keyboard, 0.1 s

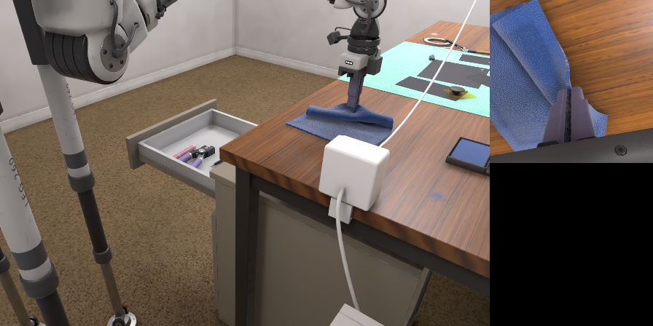R 264 359 858, 1 100 0, 64 0 77, 3. Camera 1158, 1 53 85, 100 -2 0

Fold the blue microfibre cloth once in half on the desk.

> d7 f3 w8 x3
